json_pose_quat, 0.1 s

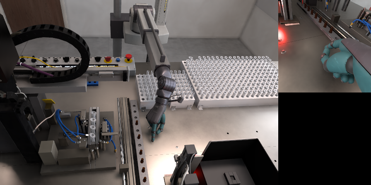R 990 -23 6, 32 23 -92, 60 -80 0, 0, tips 33 78 94, 29 111 116, 5 29 74, -8 26 68, -19 29 65. Camera 1540 -258 822, -70 14 -70, 12 99 8
{"arm": {"position": [0.990, -0.023, 0.006], "rotation": [0.062, -0.929, -0.310, -0.190], "gripper": 0.000, "thumb": [0.033, 0.078, 0.094], "index": [0.029, 0.111, 0.116], "middle": [0.005, 0.029, 0.074], "ring": [-0.008, 0.026, 0.068], "little": [-0.019, 0.029, 0.065]}}

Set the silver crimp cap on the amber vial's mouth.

{"arm": {"position": [0.986, -0.022, 0.006], "index": [0.029, 0.112, 0.116], "little": [-0.018, 0.029, 0.065]}}
